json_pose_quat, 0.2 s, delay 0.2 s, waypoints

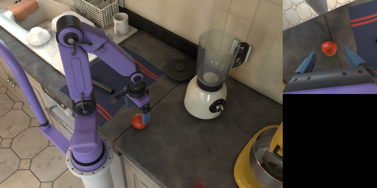R 245 -3 89, 0 0 -100, 15 99 0, 94. Camera -216 -473 971, 47 45 -76, 68 -74 -2
{"arm": {"position": [0.245, -0.003, 0.089], "rotation": [0.002, -0.073, -0.997, 0.000], "gripper": 0.094}}

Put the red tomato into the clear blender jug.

{"arm": {"position": [0.250, -0.007, 0.078]}}
